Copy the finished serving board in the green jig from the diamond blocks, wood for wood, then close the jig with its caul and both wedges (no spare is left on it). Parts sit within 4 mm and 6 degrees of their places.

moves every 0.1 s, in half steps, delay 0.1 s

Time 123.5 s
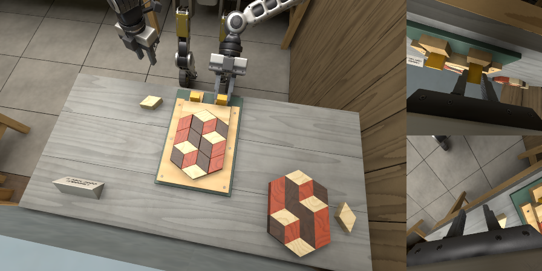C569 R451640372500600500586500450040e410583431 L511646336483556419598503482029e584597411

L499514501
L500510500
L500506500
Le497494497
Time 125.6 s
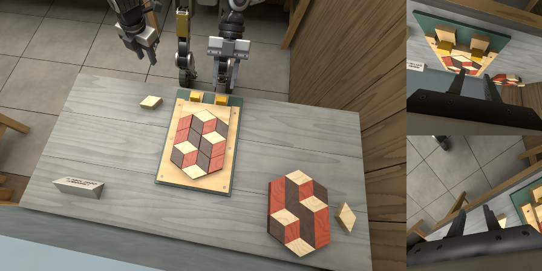C569 R451640372500600500586500450040e410583431 L512631340488574434598500482040e582584408

L501480516521500496500
hold
hold
L500500500
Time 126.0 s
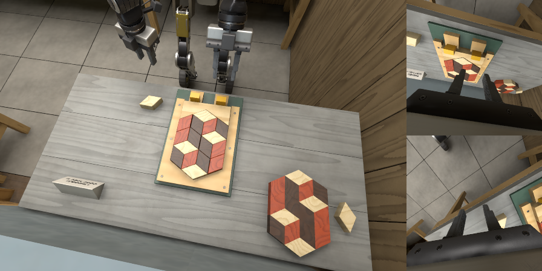C569 R451640372500600500586500450040e410583431 L512626342490584447598500481040e579578408

hold
hold
hold
hold
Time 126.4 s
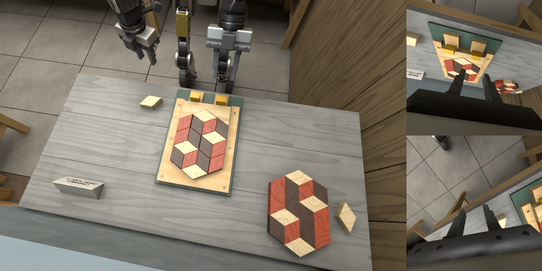C569 R451640372500600500586500450040e410583431 L512626342490584447598500482040e579578408

hold
hold
hold
hold
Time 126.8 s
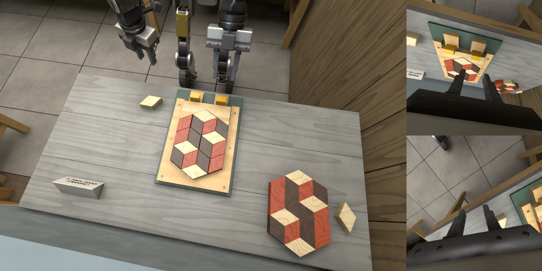C569 R451640372500600500586500450040e410583431 L512626342490584447598500482040e579578408

done
